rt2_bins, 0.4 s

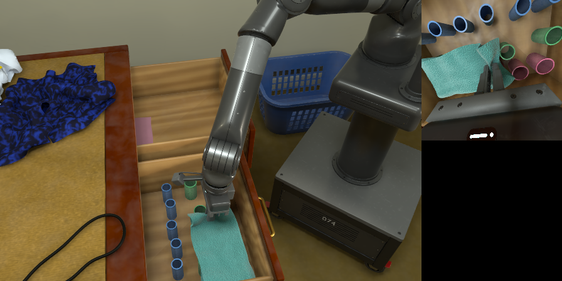R 231 707 102, 8 8 -99, 73 -68 0, 7. Camera -87 1171 977, 39 -57 -73, -83 -56 0

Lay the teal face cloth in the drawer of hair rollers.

0 128 128 128 128 128 128 143
